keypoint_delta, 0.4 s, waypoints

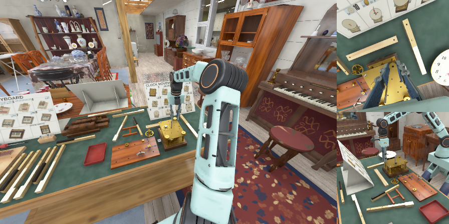R 47 483 619, 0 100 0, 98 0 21, 25. Base. Camera 603, 0 58 81, 100 0 0

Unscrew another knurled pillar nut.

R501500499483500497513501503 B499500500
